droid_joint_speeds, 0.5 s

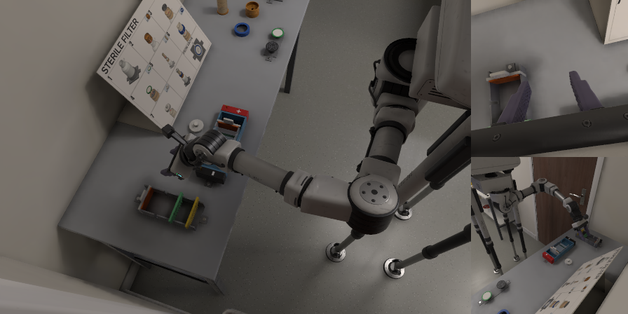R joints -90 101 97 106 94 42 -21, 768 301 907, 64 0 -77, 0 -100 0, 57. Torso joints 587. Base. Camera 424 632 1778, 18 -41 -89, -95 -32 -4

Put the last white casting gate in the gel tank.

[0.21, -0.21, -0.03, -0.70, -0.33, 0.08, 0.69, 0.48, 0.000, 0.000, 0.000, 0.000]
